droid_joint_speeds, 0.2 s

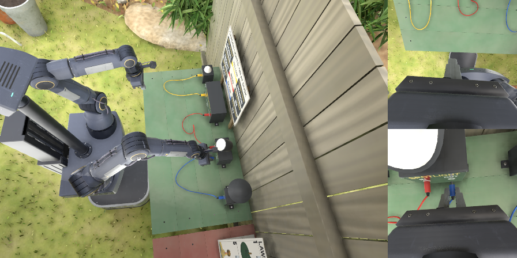R joints -29 59 -27 81 -7 18 18, 653 -84 57, 50 2 -87, 4 -100 0, 13. L joints -110 33 -123 108 11 78 -17, 326 222 331, 13 -1 -99, 0 -100 1, 0. Torso joints 522. Base. Camera 471 -425 1315, 8 38 -92, 100 -9 5

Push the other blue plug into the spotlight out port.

[-0.01, 0.02, -0.01, -0.03, 0.00, -0.01, 0.01, 1.00, 0.00, 0.00, 0.00, 0.00, 0.00, 0.00, 0.00, 1.00, 0.000, 0.000, 0.000, 0.00]
